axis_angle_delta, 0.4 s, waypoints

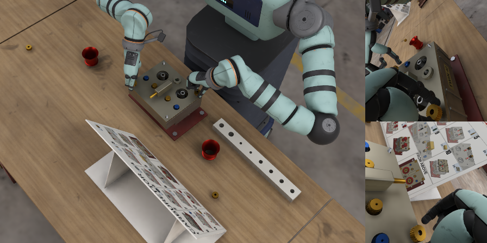R 461 -99 923, 0 0 -100, 89 46 0, 20, tips 12 16 104, 13 62 105, 5 36 62. L 354 68 925, 0 0 -100, -29 96 0, 3, tips 4 -27 105, 22 -46 106, 5 -38 57. Base. Camera 1057 512 2143, -42 -29 -86, -65 76 6

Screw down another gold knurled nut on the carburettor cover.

right position: 0.0 0.0 0.0; gripper: 2.1; thumb: 0.0 0.0 0.0; index: 0.0 0.0 0.0; middle: 0.0 0.0 0.0
left position: 0.0 0.0 0.0; gripper: 1.1; thumb: 0.3 0.7 -0.1; index: -0.3 -0.7 -0.1; middle: 0.0 0.0 0.0
base: 0.0 0.0 0.0
